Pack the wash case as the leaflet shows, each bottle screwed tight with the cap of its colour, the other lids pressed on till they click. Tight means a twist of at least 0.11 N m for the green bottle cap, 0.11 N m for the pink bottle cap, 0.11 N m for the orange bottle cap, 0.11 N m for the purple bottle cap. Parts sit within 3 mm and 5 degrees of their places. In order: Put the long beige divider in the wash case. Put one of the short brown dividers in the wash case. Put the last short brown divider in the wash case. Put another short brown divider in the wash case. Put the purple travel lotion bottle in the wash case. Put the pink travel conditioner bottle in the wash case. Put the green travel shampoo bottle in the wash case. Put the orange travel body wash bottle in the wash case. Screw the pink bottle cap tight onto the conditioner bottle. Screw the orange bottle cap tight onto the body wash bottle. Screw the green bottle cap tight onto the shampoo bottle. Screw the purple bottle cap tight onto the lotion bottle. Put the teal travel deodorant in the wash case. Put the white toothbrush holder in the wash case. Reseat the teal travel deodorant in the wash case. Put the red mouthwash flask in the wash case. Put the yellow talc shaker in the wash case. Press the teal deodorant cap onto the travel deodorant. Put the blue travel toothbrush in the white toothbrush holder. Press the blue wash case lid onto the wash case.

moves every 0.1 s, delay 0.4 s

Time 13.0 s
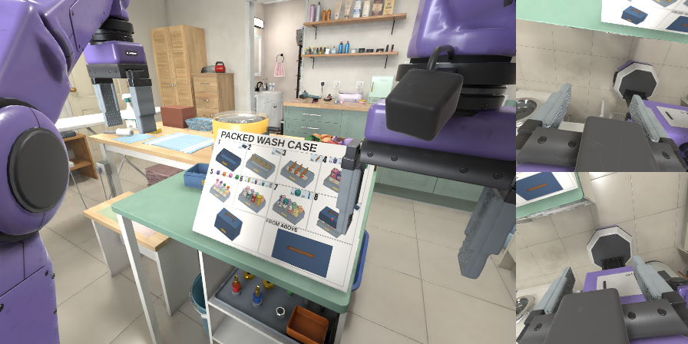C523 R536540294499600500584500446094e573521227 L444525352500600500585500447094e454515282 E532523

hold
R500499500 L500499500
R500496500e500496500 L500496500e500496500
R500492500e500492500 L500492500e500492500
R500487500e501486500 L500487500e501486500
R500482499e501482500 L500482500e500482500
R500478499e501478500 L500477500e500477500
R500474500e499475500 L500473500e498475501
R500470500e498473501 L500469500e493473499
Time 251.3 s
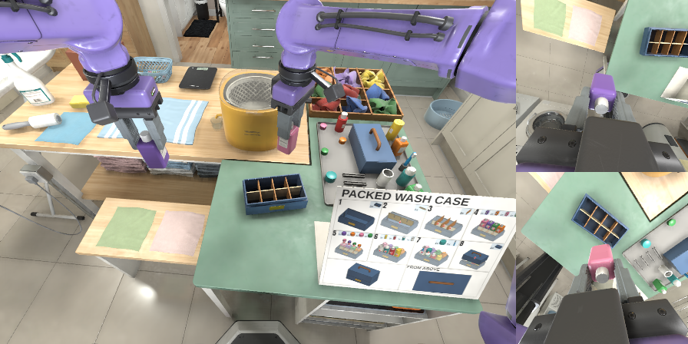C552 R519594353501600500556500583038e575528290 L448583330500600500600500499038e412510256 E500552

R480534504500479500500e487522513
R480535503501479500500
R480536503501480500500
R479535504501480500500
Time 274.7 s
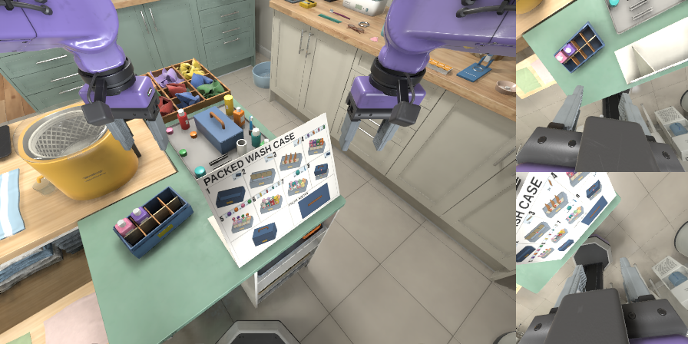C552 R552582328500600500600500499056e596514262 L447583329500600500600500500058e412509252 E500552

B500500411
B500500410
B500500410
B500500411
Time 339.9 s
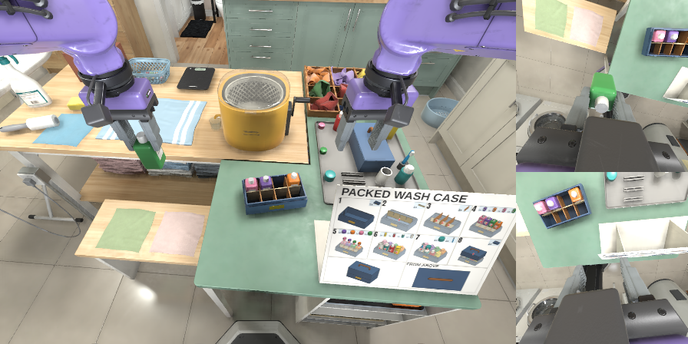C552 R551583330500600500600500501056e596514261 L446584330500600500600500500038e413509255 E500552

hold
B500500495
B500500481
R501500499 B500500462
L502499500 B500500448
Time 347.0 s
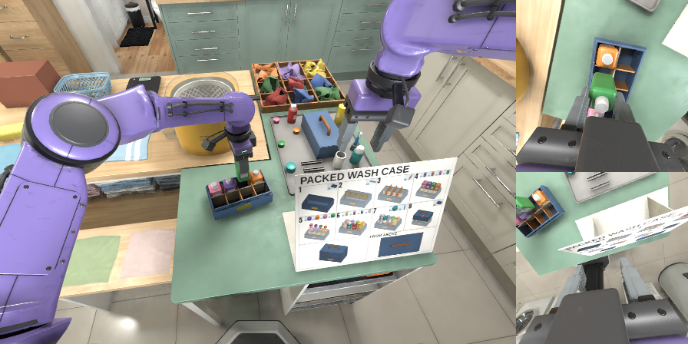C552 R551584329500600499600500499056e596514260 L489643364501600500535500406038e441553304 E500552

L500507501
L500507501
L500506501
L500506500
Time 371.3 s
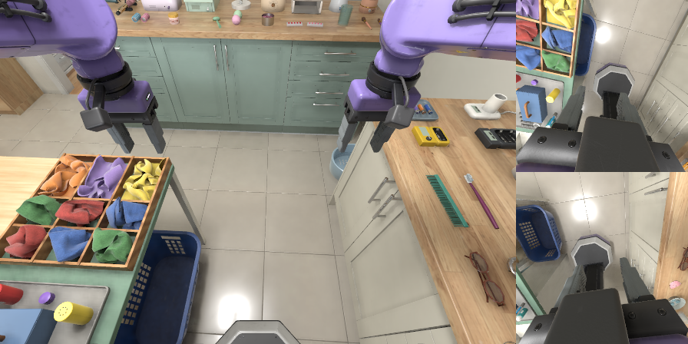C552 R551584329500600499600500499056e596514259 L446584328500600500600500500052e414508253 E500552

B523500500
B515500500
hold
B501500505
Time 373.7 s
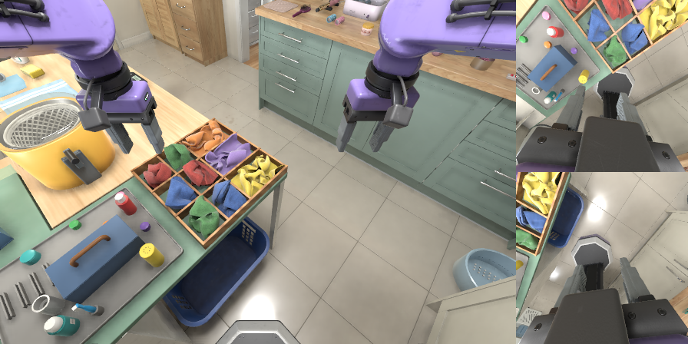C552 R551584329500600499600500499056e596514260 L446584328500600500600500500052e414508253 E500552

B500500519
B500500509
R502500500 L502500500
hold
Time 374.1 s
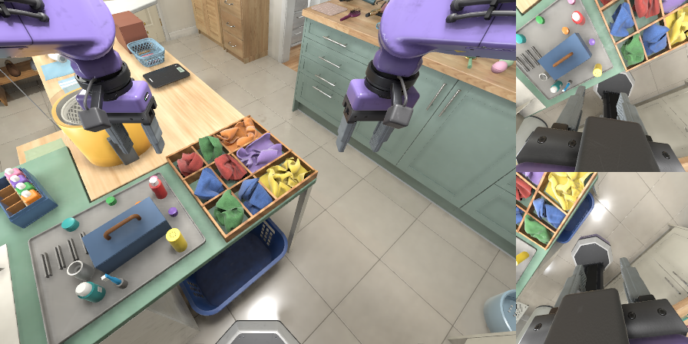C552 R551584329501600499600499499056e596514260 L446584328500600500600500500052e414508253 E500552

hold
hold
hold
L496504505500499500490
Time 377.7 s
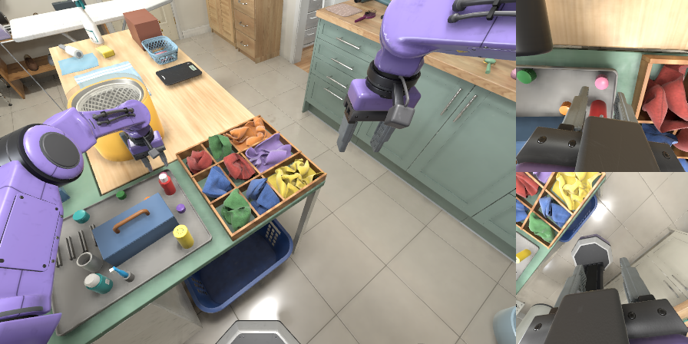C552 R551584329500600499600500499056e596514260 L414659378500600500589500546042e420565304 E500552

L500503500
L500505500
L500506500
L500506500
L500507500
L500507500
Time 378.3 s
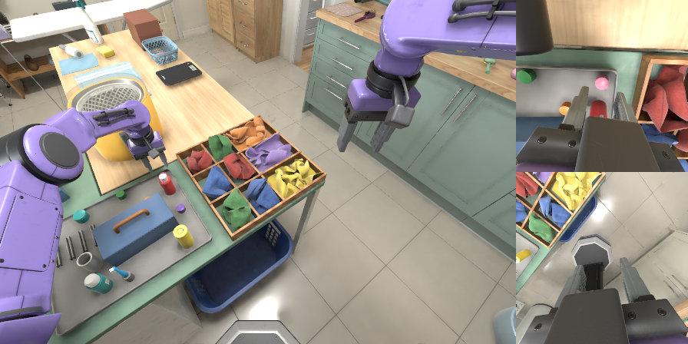C552 R551584329500600499600500499056e596514260 L414659378500600500589500546042e420565304 E500552

L500507500
L499507500
L499507500
L499507500
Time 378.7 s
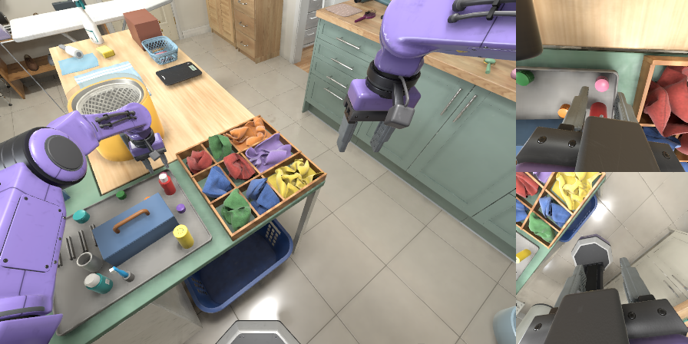C552 R551584329500600499600500499056e596514260 L414661378500600500589500546042e420567304 E500552

L500507500
L501507500
L501507500
L500507499
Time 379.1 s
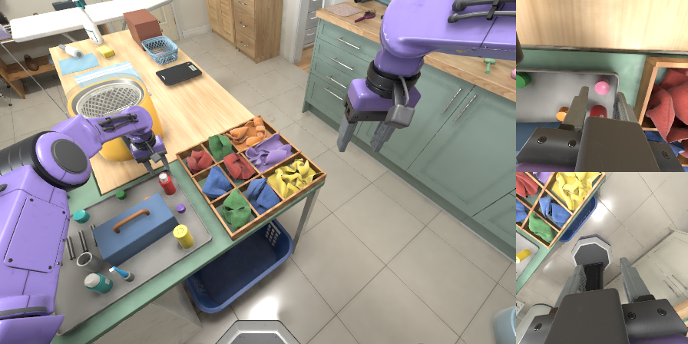C552 R551584329500600499600500499056e596514260 L414664378500600500589500546042e421569304 E500552

L500507499
L500507499
L500507500
L500507500
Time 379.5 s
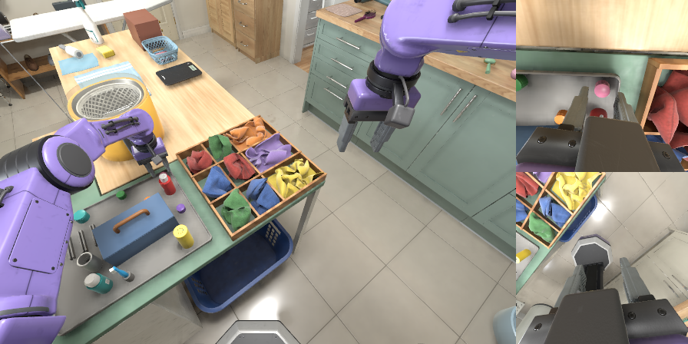C552 R551584329500600499600500499056e596514260 L414666378500600500589500546042e421571304 E500552

L500507500
L500507500
L500508500
L500508500
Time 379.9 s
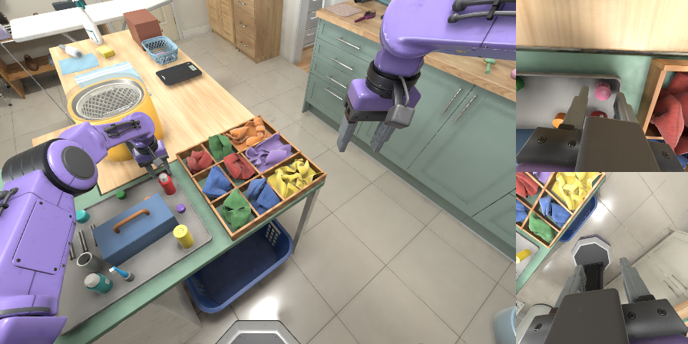C552 R551584329500600499600500499056e596514260 L414669378500600500589500546042e421573305 E500552

L500508500
L500507500
L500500500
hold
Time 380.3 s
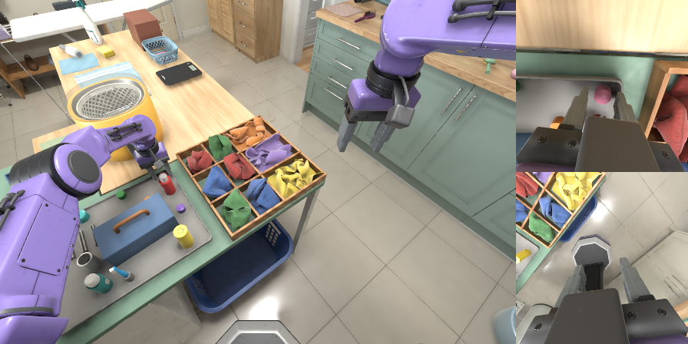C552 R551584329500600499600500499056e596514260 L414671378500600500589500546042e422576305 E500552

hold
hold
hold
hold
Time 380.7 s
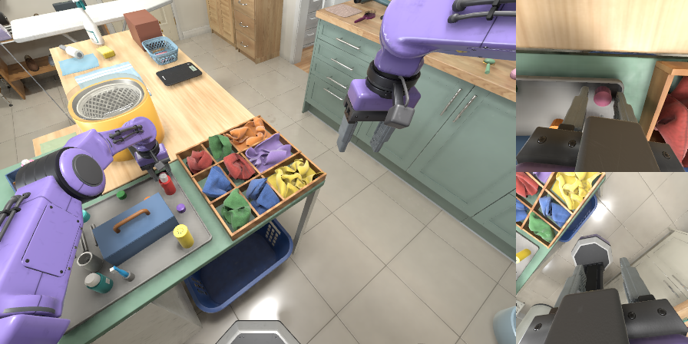C552 R551584329500600500600500499056e596514261 L414673378500600501589499546042e422578305 E500552

L500500499500497501492
L500499499500495501500
L500498500499492501500
L500497500500490500500
L499498500500491500500
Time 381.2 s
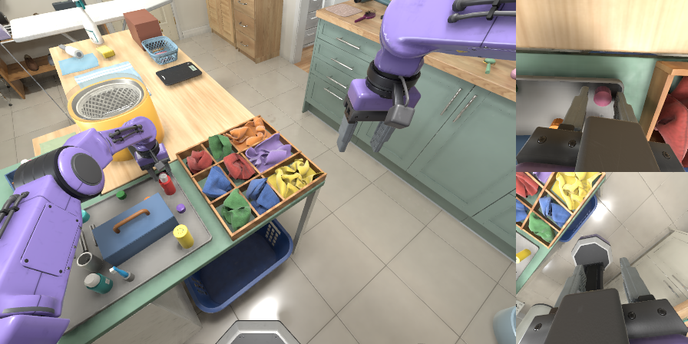C552 R551584329500600499600500499056e596514260 L414673378500600500589500546042e422577305 E500552

L499498500500492500500
hold
hold
hold
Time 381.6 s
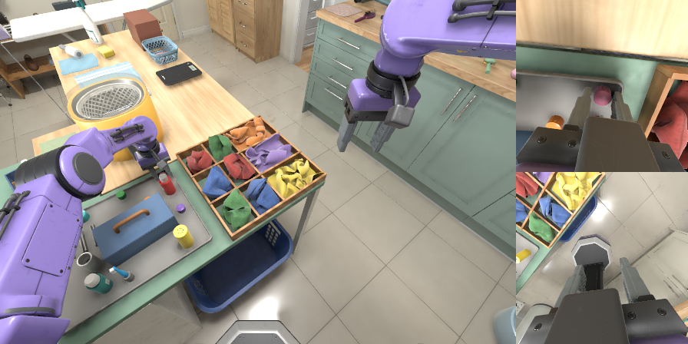C552 R551584329500600499600500499056e596514260 L414672378499600500585501553034e423577305 E500552

hold
hold
L500501500
L500502500
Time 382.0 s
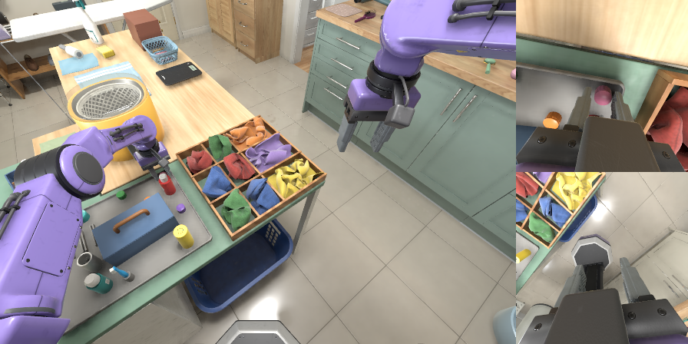C552 R551584329500600499600500499056e596514260 L414672378499600500581501559034e423576305 E500552

L500503500
L500504500
L500504500
L500504500
L499504500
hold
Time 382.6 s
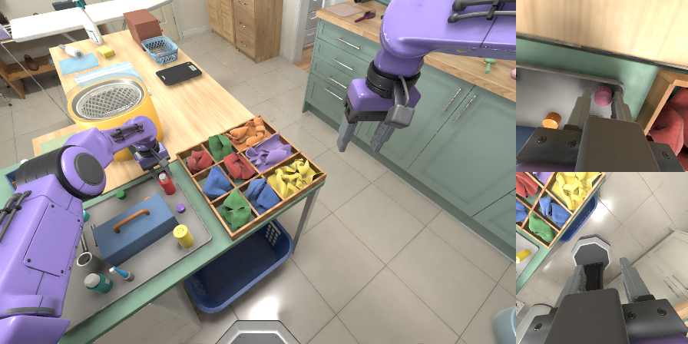C552 R551584329500600499600500499056e596514260 L414672378499600500581501559034e423577305 E500552

L500503500
hold
hold
hold
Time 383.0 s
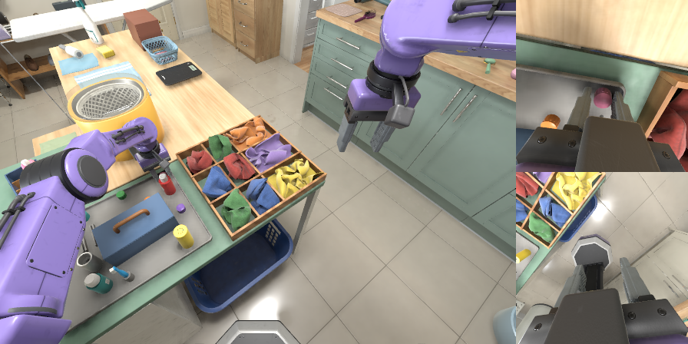C552 R551584329500600499600500499056e596514260 L414674378499600500581501559034e423579305 E500552

L500500500500500500466
hold
hold
hold
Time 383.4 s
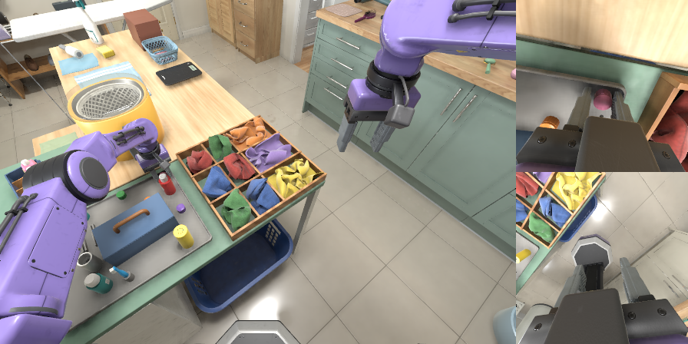C552 R551584329500600499600500499056e596514260 L414675378499600500581501559034e423580305 E500552

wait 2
L500492500
L500483500
L499470500
L499462499
L499453500
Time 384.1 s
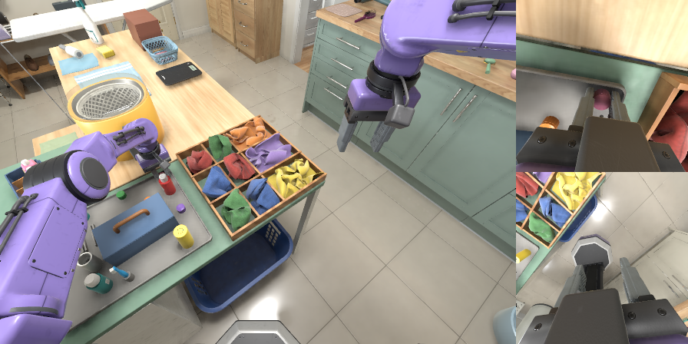C552 R551584329500600499600500499056e596514260 L414675378499600500581501559026e423580305 E500552

L500447500
L501445498
L502445495499502500500
L502445490499505500500
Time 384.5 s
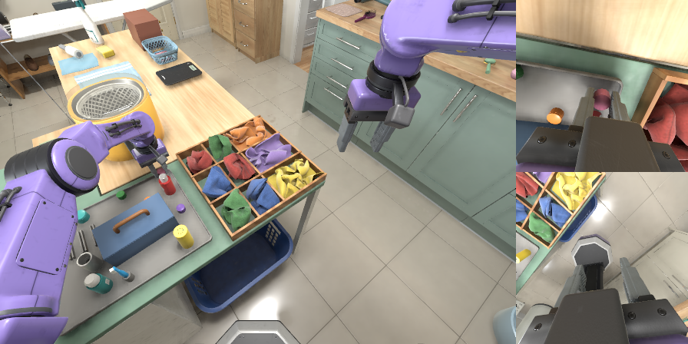C552 R551584329500600499600500499056e596514260 L414666378499600500581500559026e422571305 E500552

L502446486499510500500
L502447482500512500500
L503448480500514500500e488459476
L503449478499514500500
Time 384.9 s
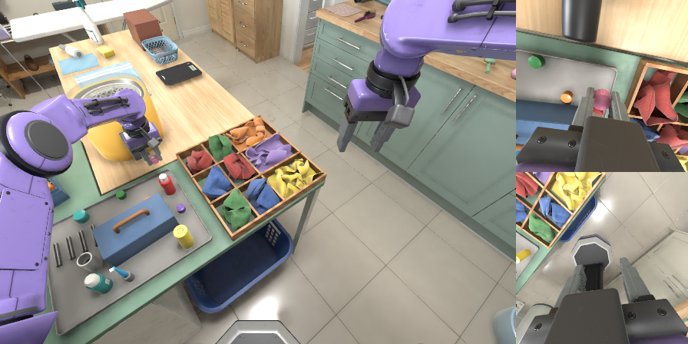C552 R551584329500600499600500499056e596514260 L414648378499600500581500559026e420557302 E500552

L503449477499515499500
L503450477499514499500
L504451477499514500500
L509456473499513500500
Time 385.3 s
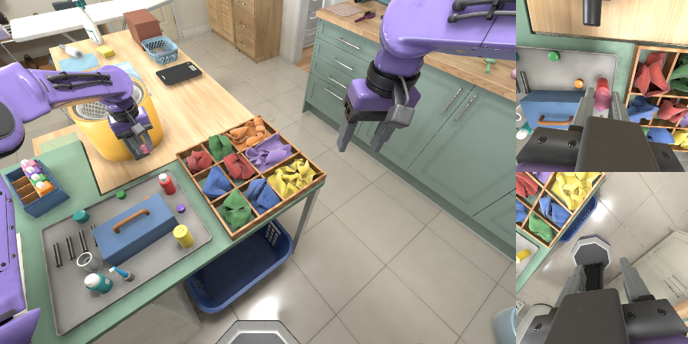C552 R551584329500600499600500499056e596514260 L414630372499600501588500548026e418541295 E500552

L516463469499512500500
L526472465499511500500
L534478463499510500500
L539482462499509500500e503477471
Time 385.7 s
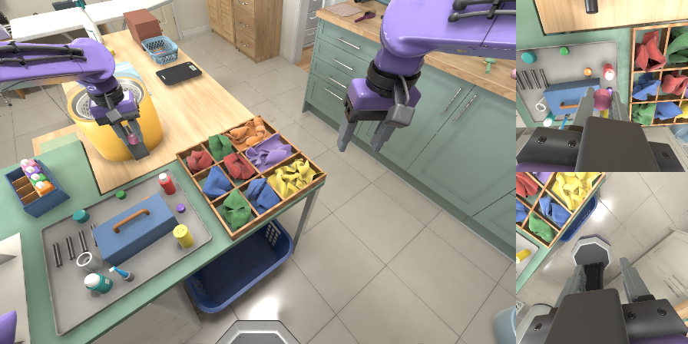C552 R551584329500600499600500499056e596514260 L416613365500600501595500533026e414529285 E500552

L540483461499509500500e503479471
L539484460499509500500e503482471
L537485460499509500500
L535486463499508500500
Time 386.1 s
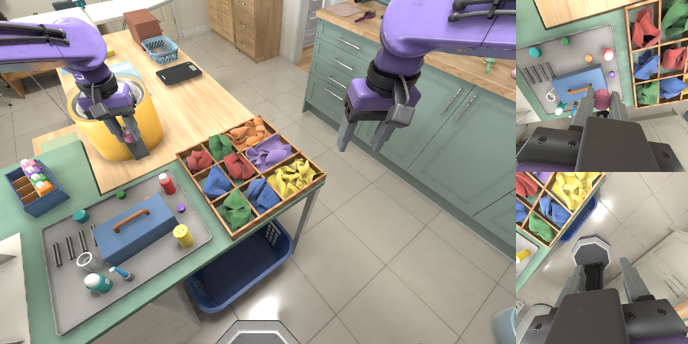C552 R551584329500600499600500499056e596514260 L423602354500600501598500519026e414519275 E500552

L532486467499508500500
L526489474499506500500
L520491481499505499500
L512495489
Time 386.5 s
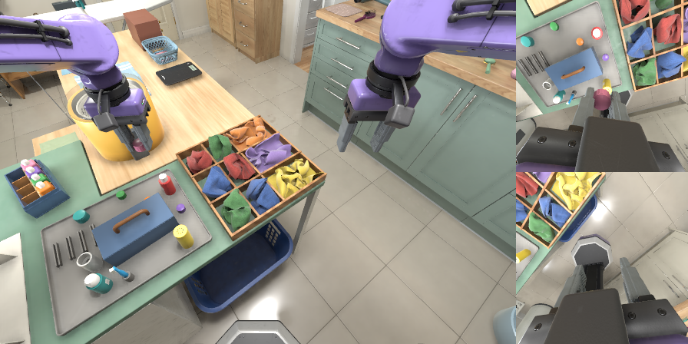C552 R551584329500600499600500499056e596514260 L436596340499600501600501509026e415512264 E500552

hold
hold
hold
hold
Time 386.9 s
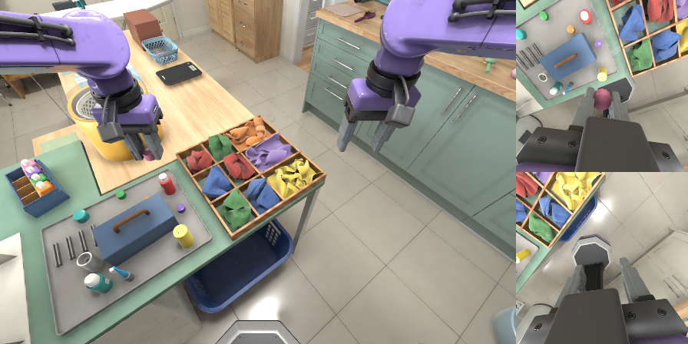C552 R551584329500600499600500499056e596514260 L446592331499600500600501501026e417508257 E500552

hold
B500500505
B500500515
B500500526
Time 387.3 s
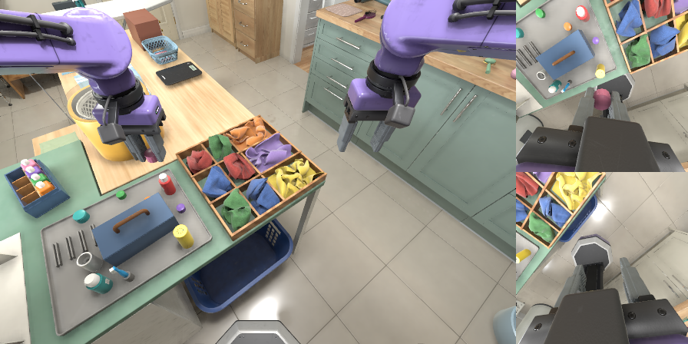C552 R551584329500600499600500499056e596514260 L447591329500600500600500500026e417508256 E500552

R498500500 L498500499 B500500536
B500500546
R498500500 L498500499 B500500555
B500500562
B500500569
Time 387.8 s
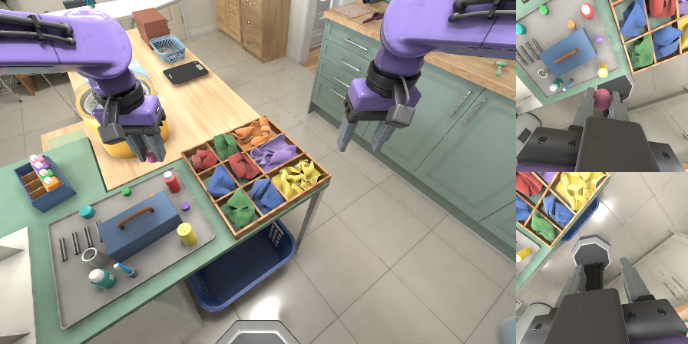C552 R551584329500600499600500499056e596514260 L447591329500600500600500500026e416508256 E500552

R499499500 L499500500 B500500574
B500500578
B500500581
L499500499 B500500582
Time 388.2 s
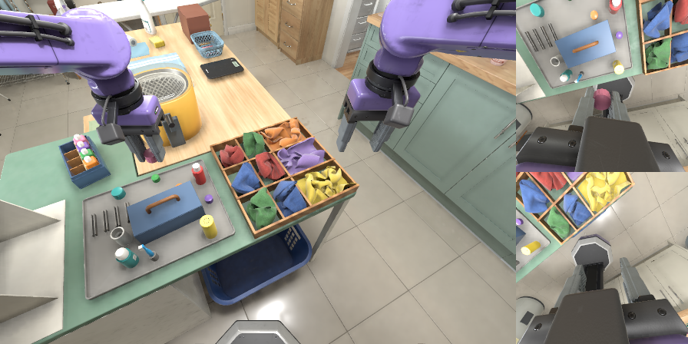C552 R551584329500600499600500499056e596514260 L447591329500600500600500500026e416508256 E500552

B500500581
R500500500 B500500580
B500500577
B500500572
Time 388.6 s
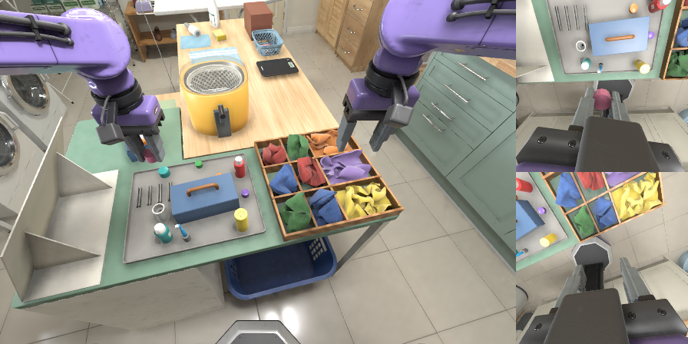C552 R551584329500600499600500499056e596514260 L447591329500600500600500500026e416508256 E500552

B500500565
R501500499 B500500559
L502499500 B500500551
B500500541
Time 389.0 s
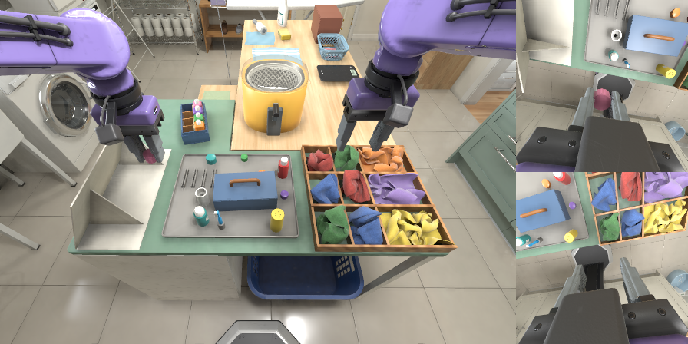C552 R551584329500600499600500499056e596514260 L447591329500600500600500500026e416508256 E500552

B500500531
B500500521
R502500500 L501500500 B500500510
R502500499 L502500500
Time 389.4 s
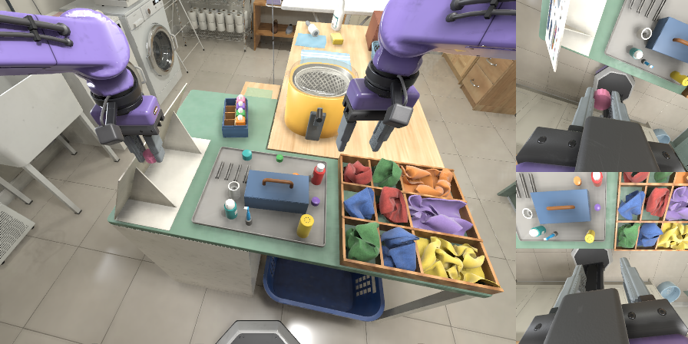C552 R551584329501600499600499499056e596514260 L447591329500600500600500500026e417508256 E500552

hold
hold
L500500500
hold
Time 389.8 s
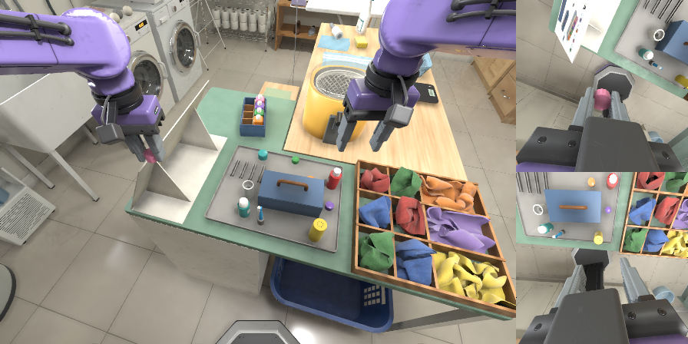C552 R551584329501600499600499499056e596514260 L447591329500600500600500500026e417508256 E500552

hold
hold
hold
R500505506500501500484
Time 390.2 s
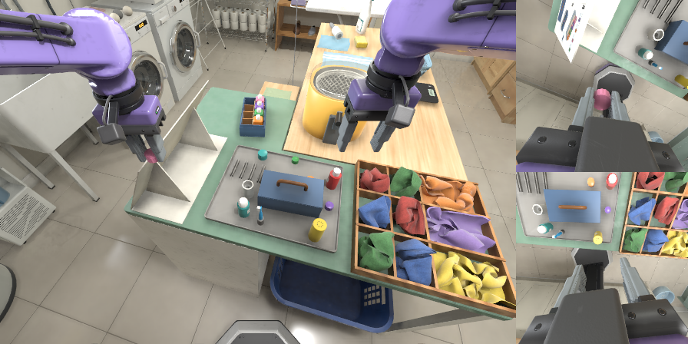C552 R551584329500600499600500499056e596514260 L447591329500600500600500500026e417508256 E500552

R499511512
R499519522500502500500
R498524529500503500500
R498530536500504500500
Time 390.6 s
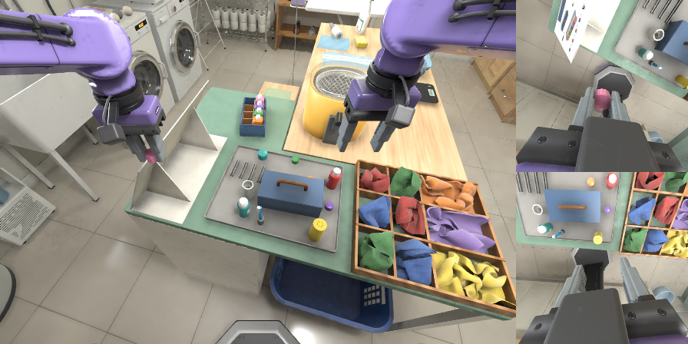C552 R551584329500600499600500499054e596514260 L447591329500600500600500500026e417508256 E500552

R499533541501504500500
R498536543501504500500e485521539
R498537543501504500500e485524539
R498538543501504500500e484527538
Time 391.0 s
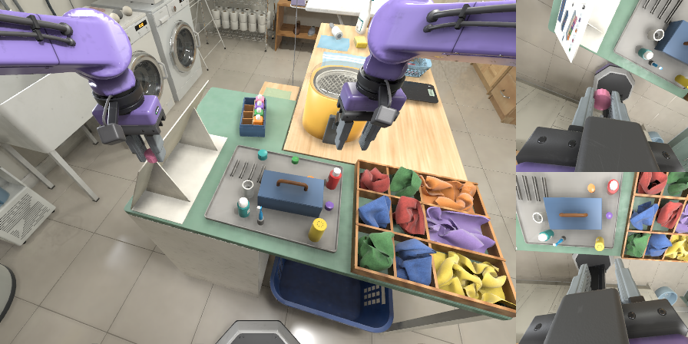C552 R551590337500600499600500496040e594515266 L447591329500600500600500500026e417508256 E500552

R498538543501504500500e482528536
R498539540501504500500e482530533
R498542536501504500500e484532531
R498546530501504500500
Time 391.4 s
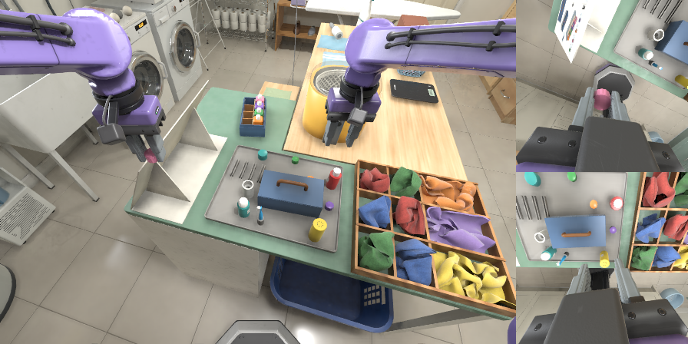C552 R550602351500600499600500492040e588522279 L447591329500600500600500500026e417508256 E500552

R499550525501504500500
R500552521502504500500
R500552517502503500500
R500553512
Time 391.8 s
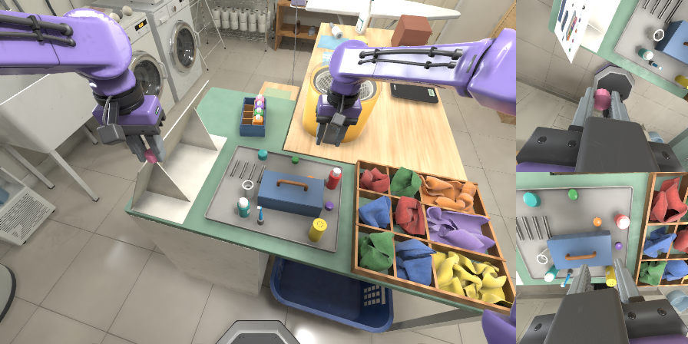C552 R550616364500600498599499487040e582532291 L447592329500600500600500500026e417508256 E500552

R501554507501501500500
R501552504
R501547502e497530509
R501538501
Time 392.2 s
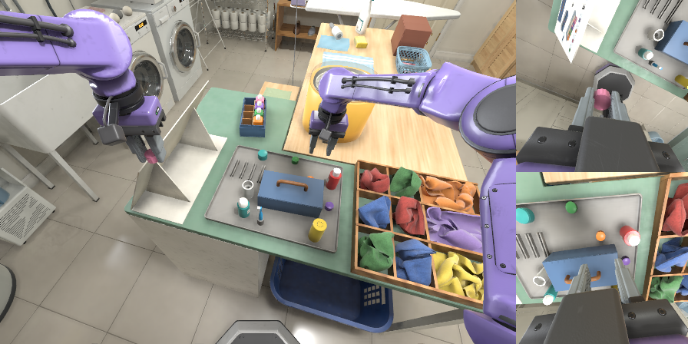C552 R549634371500600499598499483040e577544299 L447592329500600500600500500026e417508256 E500552

R501529500
R501517500
hold
R500502500
